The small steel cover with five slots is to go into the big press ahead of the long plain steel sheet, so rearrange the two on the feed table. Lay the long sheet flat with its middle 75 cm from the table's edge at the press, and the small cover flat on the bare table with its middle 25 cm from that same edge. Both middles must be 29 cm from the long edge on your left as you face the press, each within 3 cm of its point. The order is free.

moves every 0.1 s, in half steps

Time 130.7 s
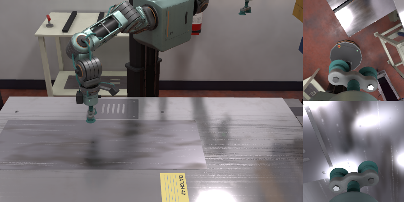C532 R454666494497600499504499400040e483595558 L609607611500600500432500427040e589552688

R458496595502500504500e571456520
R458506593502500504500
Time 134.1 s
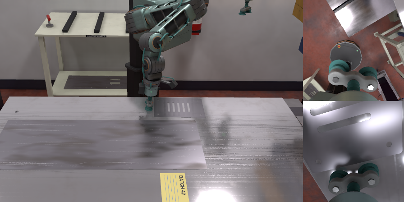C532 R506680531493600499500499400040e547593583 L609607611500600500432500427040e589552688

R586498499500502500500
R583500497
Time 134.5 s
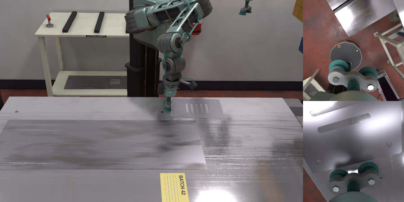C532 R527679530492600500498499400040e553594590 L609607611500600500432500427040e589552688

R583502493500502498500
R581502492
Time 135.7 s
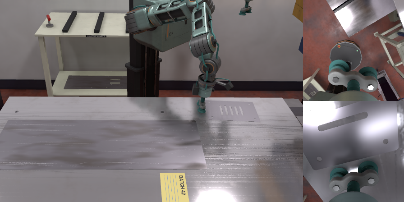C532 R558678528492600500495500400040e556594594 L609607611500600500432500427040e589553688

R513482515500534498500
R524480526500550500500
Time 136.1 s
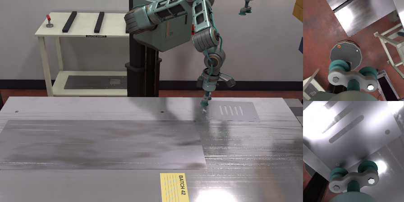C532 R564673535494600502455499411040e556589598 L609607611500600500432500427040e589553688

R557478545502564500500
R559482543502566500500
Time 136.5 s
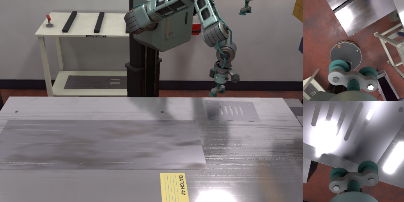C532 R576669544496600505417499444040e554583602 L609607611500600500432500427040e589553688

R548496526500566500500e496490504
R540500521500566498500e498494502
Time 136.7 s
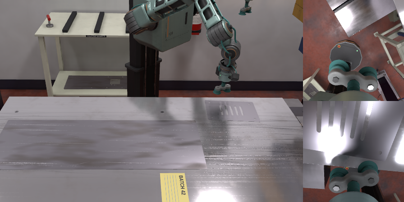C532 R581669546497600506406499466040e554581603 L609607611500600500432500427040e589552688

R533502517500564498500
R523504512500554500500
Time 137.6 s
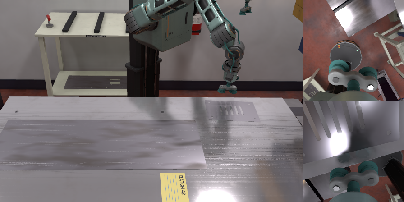C532 R587672549500600507400500504040e553580602 L609607611500600500432500427040e589552688

R504534498
R504536498
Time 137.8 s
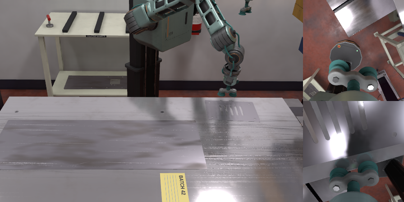C532 R587675549500600507400500504040e554582602 L609607611500600500432500427040e589552688

R502530498
R500522498
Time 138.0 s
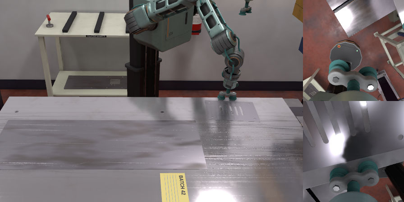C532 R587679548500600507400500504040e555584601 L609607611500600500432500427040e589552688

R499512492500498500500
R497506482
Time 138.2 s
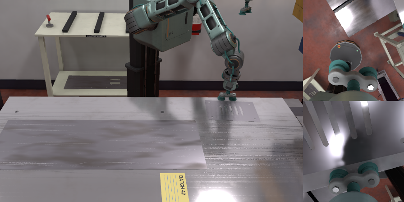C532 R587680547500600507400500503040e555585600 L609607611500600500432500427040e589552688

R496502470
R497498460500498500500
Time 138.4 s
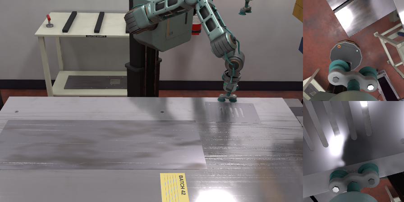C532 R587679543500600507400500503040e554587597 L609607611500600500432500427040e589552688

R498498448
R497500440500498500500
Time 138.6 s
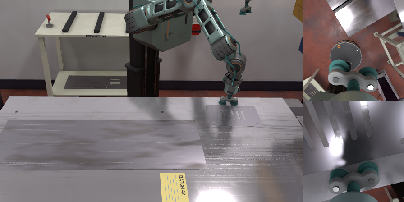C532 R587679537500600507400500502040e552589592 L609607611500600500432500427040e589552688

R495500439500496500500
R492502443
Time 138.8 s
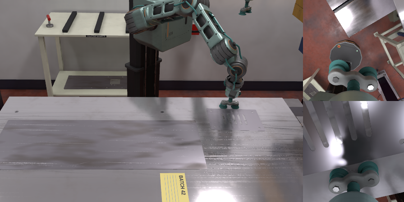C532 R586679531500600508400500500040e549592586 L609607611500600500432500427040e589552688

R494504445498498500500
R494504447498496500500
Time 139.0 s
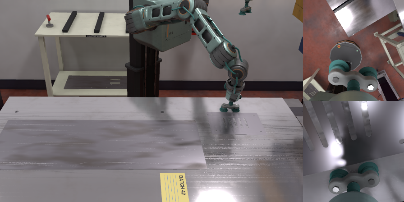C532 R586680525499600507400499500040e547596581 L609607611500600500432500427040e589552688

R496504450
R498504454500498500500
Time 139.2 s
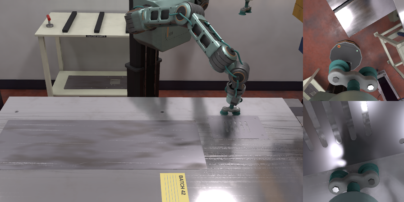C532 R585680519499600507400499498040e544600576 L609607611500600500432500427040e589552688

R499502458500498498500
R499502458500498498500
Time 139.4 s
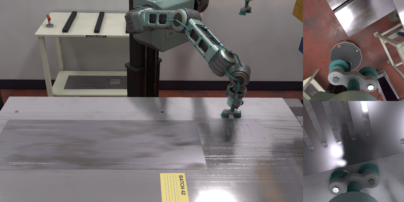C532 R585680515500600507400500498040e541605572 L609607611500600500432500427040e589552688

R497502462500498500500
R497500468500498500500
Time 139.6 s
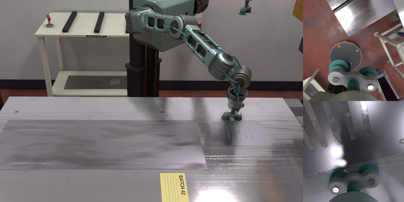C532 R585680511500600507400500497040e538610569 L609607611500600500432500427040e589552688

R500502472500498500500
R502502472498498500500
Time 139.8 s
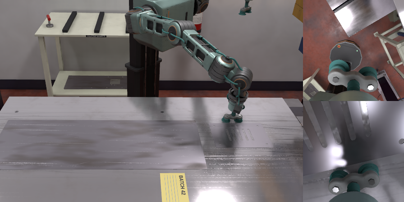C532 R585680507499600507400500496040e536615566 L609607611500600500432500427040e589552688

R501502468494498500500e493548487
R499502464490498499500e495542492
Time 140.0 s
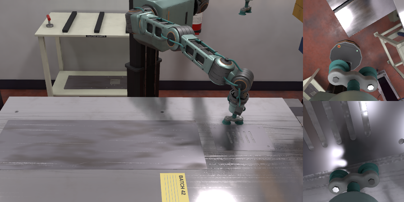C532 R585680505500600505400500496040e535620565 L609607611500600500432500427040e589552688

R501502468490498499500e496538496
R502502474492500499500
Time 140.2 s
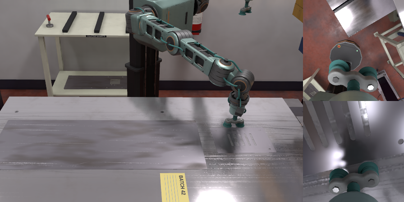C532 R584680501500600502400500495040e535624564 L609607611500600500432500427040e589552688

R501502486496500500500
hold
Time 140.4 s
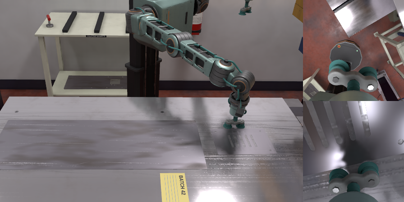C532 R585680499500600500400500495040e535626564 L609607611500600500432500427040e589552688

hold
R502490504
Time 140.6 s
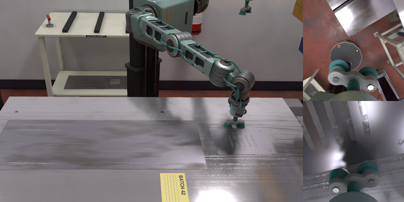C532 R585680499500600500400500495040e535626564 L609607611500600500432500427040e589552688

R501478510
R495466516
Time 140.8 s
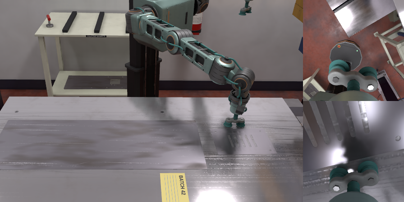C532 R585678500500600500400500495040e535623564 L609607611500600500432500427040e589552688

R488454521
R479444532e497418514
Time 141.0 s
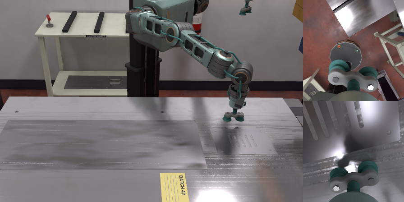C532 R584673502500600500400500495040e534616565 L609607611500600500432500427040e589552688

R471436542e502404526
R466434549e513402541
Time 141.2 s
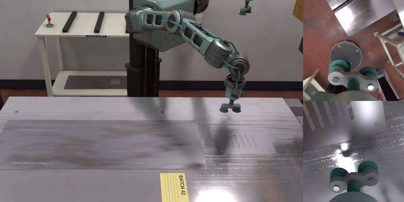C532 R580666506500600499400500495040e535605568 L609607611500600500432500427040e589552688

R468440554e522410552
R470452550
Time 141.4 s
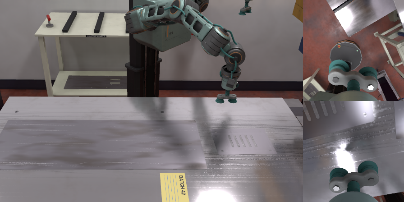C532 R576658513501600499400501495040e538595574 L609607611500600500432500427040e589552688

R471464542
R478476530
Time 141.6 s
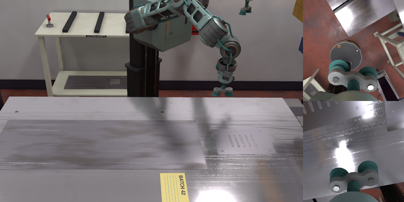C532 R573655518501600499400501495040e541588580 L609607611500600500432500427040e589552688

R486486519
R493494507
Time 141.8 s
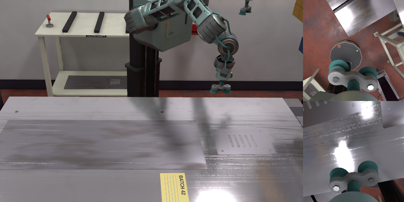C532 R572653519500600500400500495040e542586583 L609607611500600500432500427040e589552688

hold
hold
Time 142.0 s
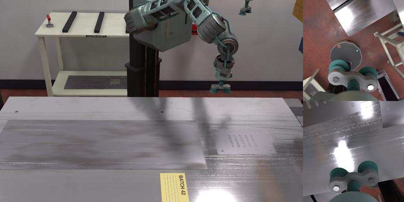C532 R572653519500600500400500495040e542585584 L609607611500600500432500427040e589552688

hold
R500500502
hold
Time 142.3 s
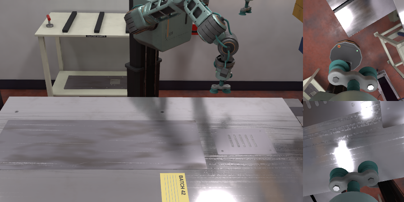C532 R572653519500600500400500495040e542585584 L609607611500600500432500427040e589552688

hold
hold
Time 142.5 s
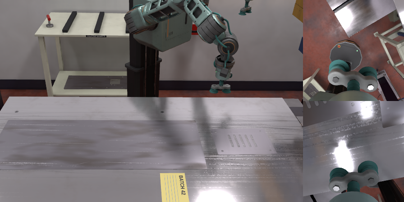C532 R572653519500600500400500495040e542585584 L609607611500600500432500427040e589552688

hold
hold
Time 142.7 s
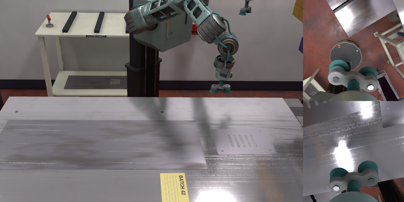C532 R572653519500600500400500495040e542585584 L609607611500600500432500427040e589552688

hold
hold
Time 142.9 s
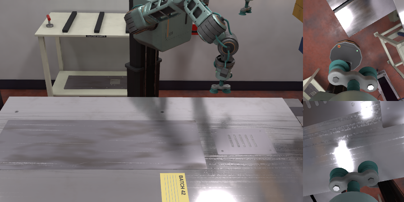C532 R572653519500600500400500495040e542585584 L609607611500600500432500427040e589552688

hold
hold
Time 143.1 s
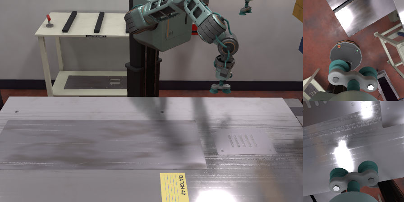C532 R572653519500600500400500495040e542585584 L609607611500600500432500427040e589552688

done
